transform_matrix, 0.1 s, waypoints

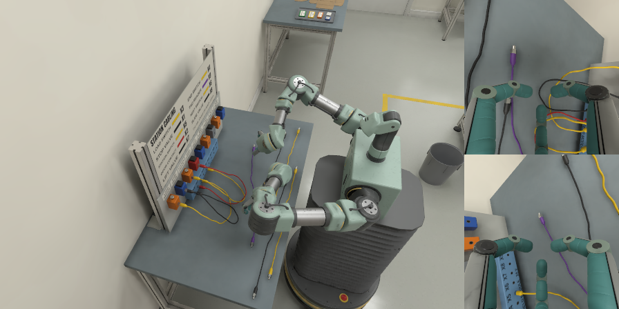R 501 -147 150, 35 -53 -77, -44 64 -64, 32, tips 0 -24 132, 21 12 133, -21 12 133. L 456 218 109, 41 44 -80, 56 57 60, 32, tips 0 24 132, 21 -12 132, -21 -12 132. Base. Camera 265 911 1299, 23 -62 -75, -95 -31 -3
right matrix: -0.830 -0.437 0.346 0.501 -0.558 0.636 -0.533 -0.147 0.013 -0.635 -0.772 0.150; gripper: 0.032; thumb: 0.000 -0.024 0.132; index: 0.021 0.012 0.133; middle: -0.021 0.012 0.133
left matrix: -0.720 0.559 0.411 0.456 0.694 0.571 0.438 0.218 0.010 0.601 -0.799 0.109; gripper: 0.032; thumb: 0.000 0.024 0.132; index: 0.021 -0.012 0.132; middle: -0.021 -0.012 0.132
base: 0.000 0.000 0.000

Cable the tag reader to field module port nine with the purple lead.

right matrix: -0.908 -0.310 0.281 0.546 -0.419 0.666 -0.618 -0.200 0.005 -0.678 -0.735 0.075; thumb: 0.000 -0.023 0.132; index: 0.020 0.012 0.132; middle: -0.020 0.012 0.132
left matrix: -0.917 0.312 0.249 0.421 0.399 0.698 0.595 0.248 0.012 0.645 -0.764 0.064; thumb: 0.000 0.023 0.132; index: 0.020 -0.012 0.132
